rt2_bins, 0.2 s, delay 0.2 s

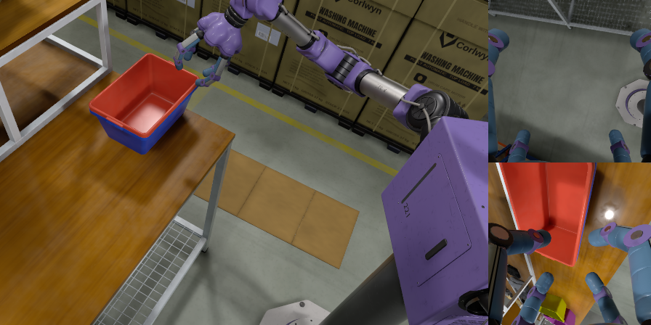R 620 -501 271, 47 12 -87, -42 90 -11, 76, tips 0 -47 179, 48 0 179, 0 48 179, -48 0 178. L 354 373 429, 46 17 -87, 47 -88 8, 195, tips 0 110 179, 110 0 179, 0 -110 179, -110 0 179. Camera 600 435 1075, -12 -61 -79, -99 -2 17

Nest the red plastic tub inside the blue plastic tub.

0 128 128 129 128 128 128 156 128 128 128 128 128 128 128 128 128 128 128 128 128 128 128 128 128 128 0 128 128 128 128 128 128 128 128 128 128 128 128
